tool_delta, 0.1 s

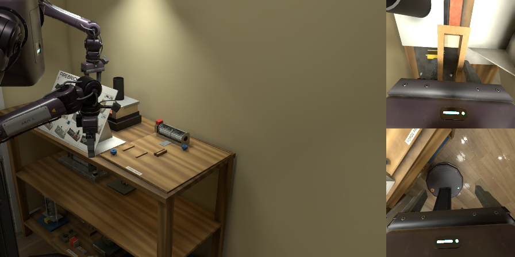R -314 588 1115, 0 100 0, 21 0 -98, 110. L -476 591 1779, -4 100 -2, -62 -4 -78, 57. Base. Camera 776, 2 41 91, 100 -6 0

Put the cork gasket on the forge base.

R500500500 L452483519499499499490 B500500500
